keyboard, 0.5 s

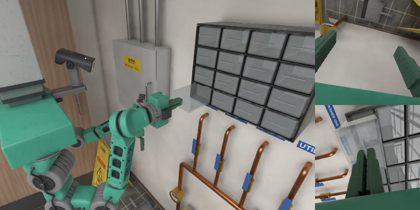R 91 309 608, 77 0 64, 0 -100 0, 2. L -131 782 914, 0 100 0, -64 0 77, 104. Camera 1755, 0 48 88, 100 0 0

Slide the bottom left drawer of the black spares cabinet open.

R> a5 s5 x2
